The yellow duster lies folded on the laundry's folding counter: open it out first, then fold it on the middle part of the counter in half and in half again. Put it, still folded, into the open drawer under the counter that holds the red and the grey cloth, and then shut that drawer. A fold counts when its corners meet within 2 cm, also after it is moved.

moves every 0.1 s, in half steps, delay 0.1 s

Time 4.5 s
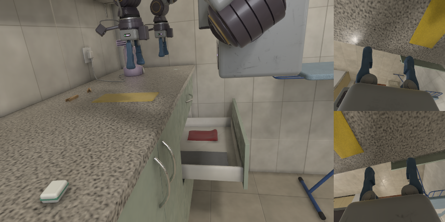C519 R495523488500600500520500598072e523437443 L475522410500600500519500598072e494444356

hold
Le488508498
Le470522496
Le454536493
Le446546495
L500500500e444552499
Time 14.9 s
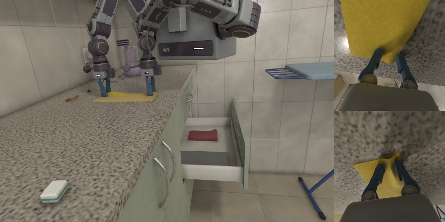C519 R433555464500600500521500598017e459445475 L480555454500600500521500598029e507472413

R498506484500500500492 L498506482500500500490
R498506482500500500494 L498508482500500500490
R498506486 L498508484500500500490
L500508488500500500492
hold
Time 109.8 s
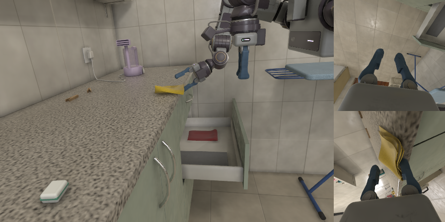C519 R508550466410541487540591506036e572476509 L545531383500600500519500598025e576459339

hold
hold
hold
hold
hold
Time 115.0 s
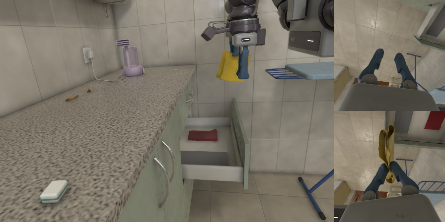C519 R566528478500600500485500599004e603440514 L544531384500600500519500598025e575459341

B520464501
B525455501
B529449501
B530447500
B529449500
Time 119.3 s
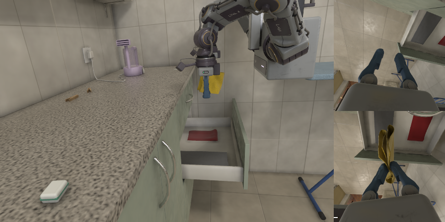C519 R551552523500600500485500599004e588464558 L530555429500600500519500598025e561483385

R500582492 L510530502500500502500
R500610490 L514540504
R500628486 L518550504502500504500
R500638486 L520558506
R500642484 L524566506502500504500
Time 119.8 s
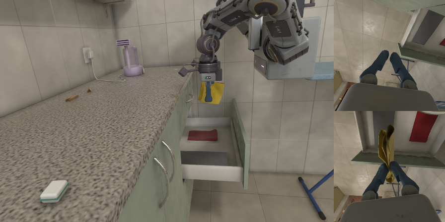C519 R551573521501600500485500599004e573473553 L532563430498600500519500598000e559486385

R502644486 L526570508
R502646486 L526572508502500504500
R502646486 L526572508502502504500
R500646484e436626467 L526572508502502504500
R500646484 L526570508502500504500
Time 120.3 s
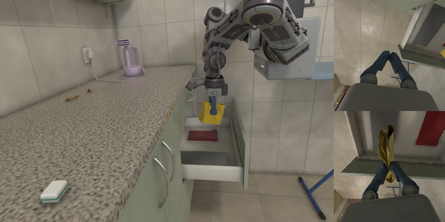C519 R551599518501600500485500599004e557494546 L537575431496600501519500598000e554491386

R500646484 L528570506502500504500
R500646486 L528570506502500504500
R500646488 L528572506502500506500
R502642492 L530572506
R504628508494500502500 L532570506502500506500
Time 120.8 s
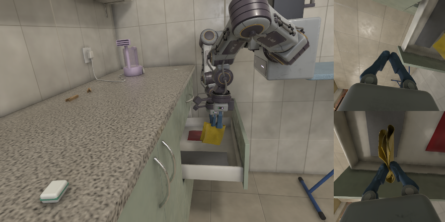C519 R551627516501600500485500599004e551520539 L542590432493600501519500598000e547498389

R504610528488500500500 L534568504e468556518
R505592550480500500500 L534568504502502506500
R505576568476500498500 L536568504502502506500
R507566576472500498500 L538566504502500508500
R507560580472500498500 L540566502502500508500
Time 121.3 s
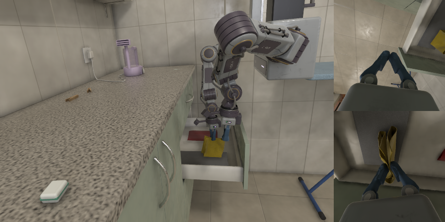C519 R552648524502599488486512598004e554535548 L549605433489599502520500598000e540509393

R507558580470500498500 L542564501502500510500
R507554578468500498500 L544562499502500510500
R507550576468500496500 L546560499502500510500
R509546574470500496500 L548558499504500510500
R507538568474500498500 L548556497504500510500
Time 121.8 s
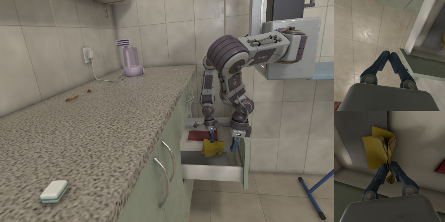C519 R553659539505595469487532594004e562547561 L557617434482598504520500598000e538523395

R507532562478500498500 L546552495502500510500
R507528556482500500500 L540544494502500508500
R507524556484500498500 L534538494500500508500
R505522552486500498500 L526530496e516536488
R505518548486500498500 L518522496500500504500e512528496
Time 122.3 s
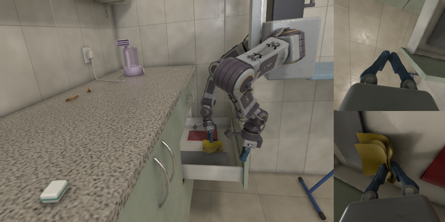C519 R554665550507590456487544589004e572557567 L565626433477597504520500598000e542535392

R506514534 L510512498e506516500
L504506500e502508500
Le502504500
hold
hold
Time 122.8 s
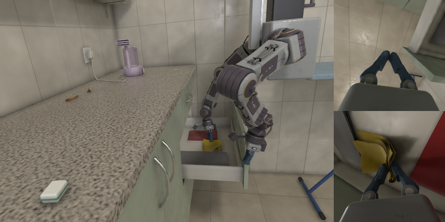C519 R555666554507588453487548587004e577562567 L567628432476597504520500598000e543537391

R500500500
R500500500500500500528 L502500502
R498498504 L508502504
R498498510 L518502506502500502500
R498496514 L532504510
R498496518 L542506515502500504500
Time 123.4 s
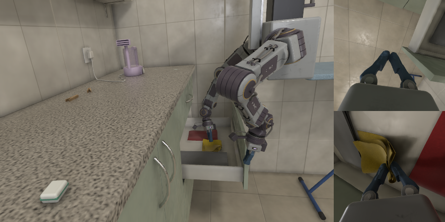C519 R555666555507588453487548587006e578562567 L569628433476597505520500598000e542539394

R496492524 L554508517500500504500
R494490530504500502500 L560508521500500506500
R494482530516500502500 L562508531e500574690
R496476526530500504500 L559506543502498506500
R498466520540500506500 L553504553502498506500
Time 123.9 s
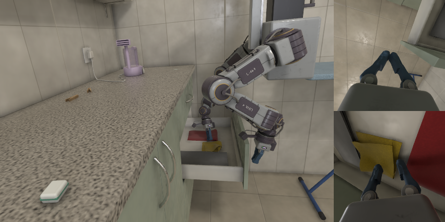C519 R554664560506590457487544589032e574558569 L579629438473596506520500598000e538551426

R500460514546500507500 L545504561
R502450512550500507500 L533502570500500504500
R506440508548502505540 L523502576500500504500
R510414494538510502500 L513500580
R516388480526518500500e464378498 L509500580502500504500
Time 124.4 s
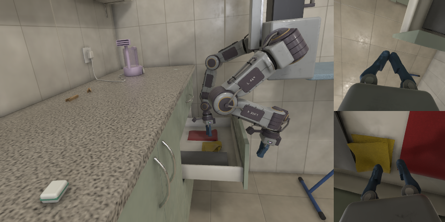C519 R554654561501599487488513598035e561538567 L587630452470595506520500598000e545562426

R520370470516524500500 L505500582
R524362462510526498500 L505500582502500504500
R525360456508526498500 L505500580
R525360452508528498500 L505500576
R523362454508528498500 L503500568502500502500
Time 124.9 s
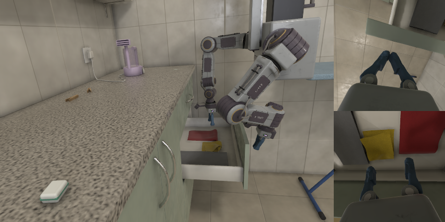C519 R558627555500600496505504600072e559512567 L588630467468595506519501598000e553570427

R523370458508526498500 L503500558
R520390466506522498500 L503500546502502502500
R516416474504516498500 L502498532
R510448482502510498500 L502500520
hold
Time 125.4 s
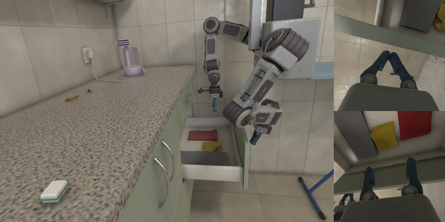C519 R562607548500600500519500598072e563493563 L589630476467594507520500598000e558573430

L500500504
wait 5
R500500498
hold
hold
hold
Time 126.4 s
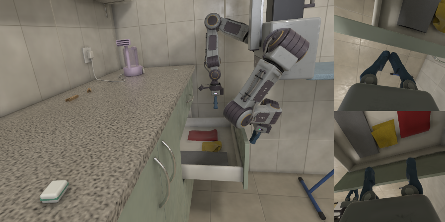C519 R562606548500600500520500598072e563492563 L589630476467594507520500598000e558574430

R496508498500494502460
R492518496498486504460
R488532492496474508460
R484542490494464510462
R482548488492456510500
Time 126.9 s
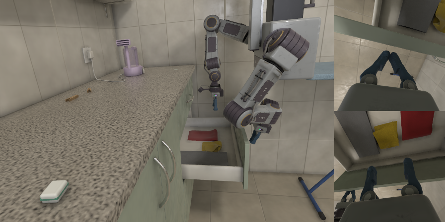C519 R560611546497600498506503600048e561496563 L589630476467594507520500598000e558574430

R480552488492454512500
R480554488492452512500
R480556488492452512500
R480556488492452512500
R480556486492452514500
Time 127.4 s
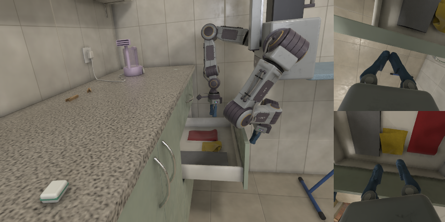C519 R556622544491599490473507596030e558506563 L589630476467594507520500598000e558574430

R480556486492452514500
R480556488492452512500
R480556488492452512500
R480554488490452512500
R482554488490452514500
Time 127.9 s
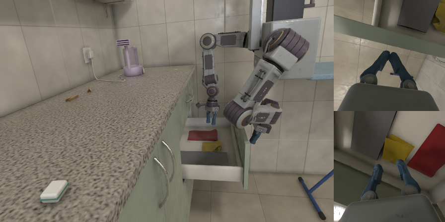C519 R552633541488597481443509582030e556518563 L589630476467594507520500598000e558574430

R482558488492454512500
R476574486494462510500
R470592484496474508500
R464608484
R464614484498494502500
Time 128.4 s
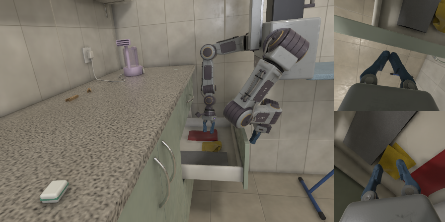C519 R547647539487596475427508568030e557534559 L589630476467594507520500598000e558574430

R470600486
R476578490
R486550494
R492526498
hold
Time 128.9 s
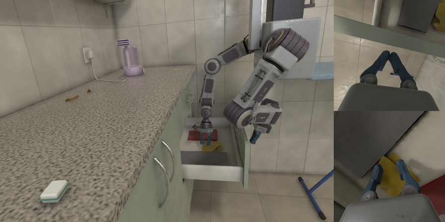C519 R543662537488596474426509567030e561549555 L589630476467594507520500598000e558574430

hold
hold
hold
R500508500500498500500
R500514498500496500500
R500520498500494500500
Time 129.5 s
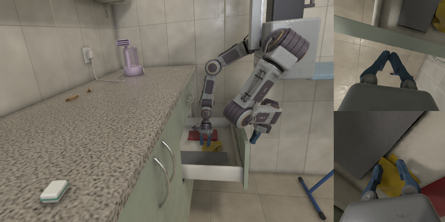C519 R543663537488596474426509567030e561551554 L589630476467594507520500598000e558574430

R500522498500492500500
R500524498500492502500
R500524498502492502500
R500524498502492502500
R500522498502492500500
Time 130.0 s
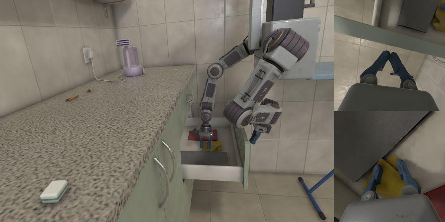C519 R543668536489596474422508562030e564556552 L589630476467594507520500598000e558574430

R500516498500494500500
hold
hold
R500504500
hold
hold
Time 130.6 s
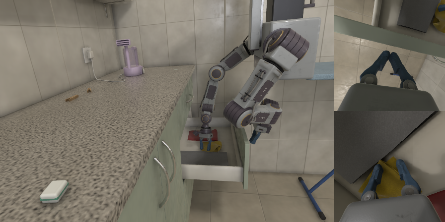C519 R543669536489596474421508560030e565558552 L589630477467594507520500598000e558574430

R498504502500496500500
R498504504500492498492
R496504506498488498500
R496504506498486498500
R496504506498486498500
R500504502498486496492
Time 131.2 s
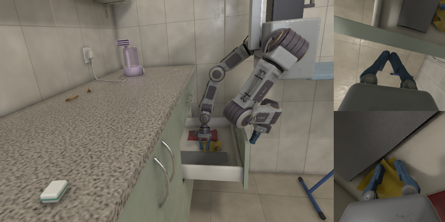C519 R542669537491596472417508555022e566559551 L589630477467594507520500598000e558574430

R498504504498486496500
R498504504498486496491
R498502502498490496505
R500502500498494498507
L500500500
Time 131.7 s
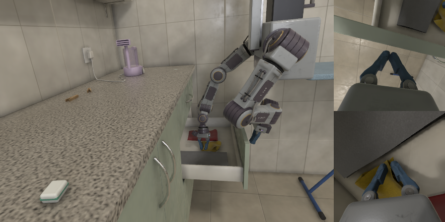C519 R541670538496596471413511548008e567560551 L589630476467594507520500598000e558574430

R500502500500500500505
hold
hold
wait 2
R502490500
R502476500500500500538
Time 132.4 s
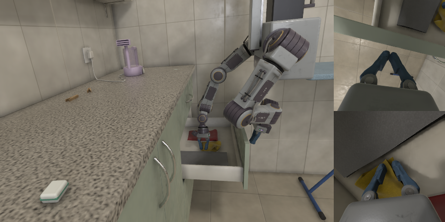C519 R541669538496596471413511548013e567560551 L589630476467594507520500598000e558574430

R504466502502504498500
R504462506504510498500
R508462510508522494500
R514460514512532492500e472442514
R520458516514538492500
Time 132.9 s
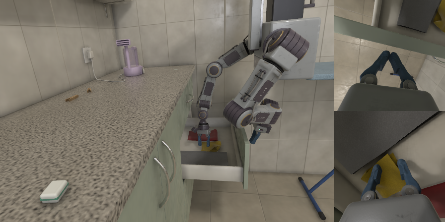C519 R543662540495597476420511558049e561550553 L589630476467594507520500598000e558573430

R522454518516542490500
R522454518518544490500
R522452518518544490500
R522454518518546490500
R522454520518546490500
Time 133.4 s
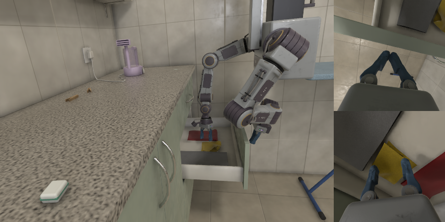C519 R547652543496599489441507581050e557538555 L589630476467594507520500598000e558573430

R522454518518544490500
R522456518516542490500
R518464514514536492500
R514474512510528494500
R508484506
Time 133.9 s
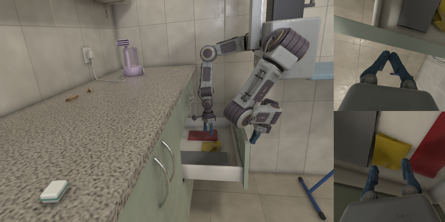C519 R551645546499600499464501593050e555530556 L589630477467594507520500598000e558573430

R504492504504508498500
hold
hold
hold
hold
R504486500500506500522
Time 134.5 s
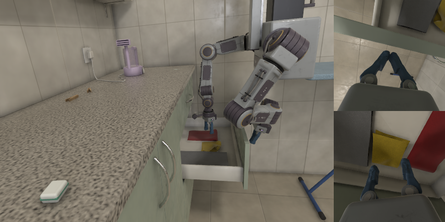C519 R551644547500600500466500594050e555529556 L589630476467594507520500598000e558573430

R508468500500514500500
R516442500500524500500
R522424502500532500500
R526408502500538500500
R528400502500540500500e520410540
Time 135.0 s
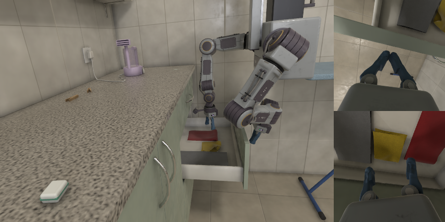C519 R554632547499600500483500599072e555519560 L589630476467594507520500598000e558573430

R530396502500542500500
R532394502500542498500
R530398500500542498500
R528404500500540498500
R522422500500534500500
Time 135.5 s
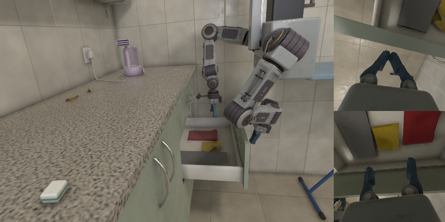C519 R560612547500600500511500599072e561501567 L589630476467594507520500598000e558573430

R518442500500526500500
R512464502
hold
hold
R500498500
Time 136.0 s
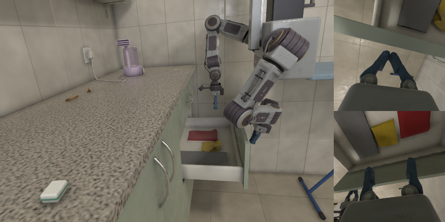C519 R562606547500600500520500598072e565494568 L589630476467594507520500598000e558573430

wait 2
L484500504500500504500
L468500508502500508500
L452500509502500510500
L442500511502500510500
L430500513504500514500
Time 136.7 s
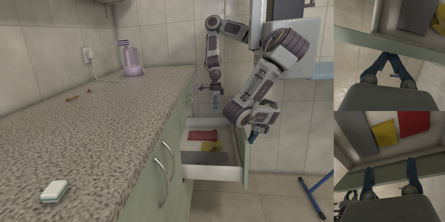C519 R562606547500600500520500598072e565494568 L584630478463593507520500598000e556572429

L410500519504500518500
L392500523504498522500
L382500525506498524500
L380498525506500524500
L378498525506500524500
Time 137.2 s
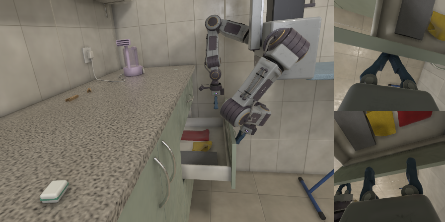C519 R562606547500600500520500598072e565494568 L567630481453588510520500598000e553569426

L376498525506500524500
L376498525504500524500
L378498525504500522500e504502488
L380498525504500522500e508506490
L380498525504500520500
